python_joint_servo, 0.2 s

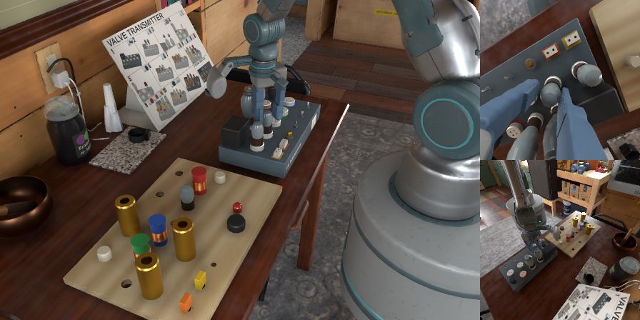R joints 15 36 113 0 31 18, 515 -127 109, 0 0 -100, 53 85 0, 37. Torso joints 183. Camera -32 693 696, 48 -64 -59, -80 -60 0
arm.servo_j([0.255, 0.625, 1.975, -0.006, 0.534, 0.313])
arm.gripper.move(0.037)
torso.move(0.183)

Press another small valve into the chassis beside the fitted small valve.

arm.servo_j([0.220, 0.539, 1.994, -0.004, 0.591, 0.355])
